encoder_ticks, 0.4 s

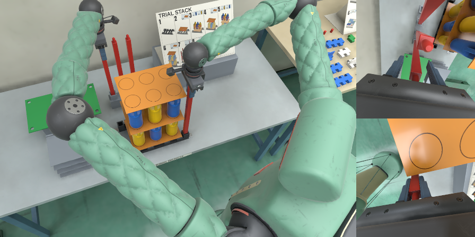R joints 109 48 -98 131 -77 87 16, 565 -135 1105, 0 0 -100, 91 -42 0, 20. L joints 109 12 -113 62 -65 83 110, 972 -8 1120, 0 0 -100, -91 42 0, 60. Torso joints 671. Base. Camera 149 414 1997, 34 -40 -85, -71 -70 4
3286,2594,934,3534,1172,3033,2233,20,3288,2185,767,2755,1307,2989,3302,60,671,0,0,2048

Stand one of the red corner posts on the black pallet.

3282,2593,935,3533,1169,3033,2234,0,3287,2185,767,2754,1307,2990,3301,60,671,0,0,2048
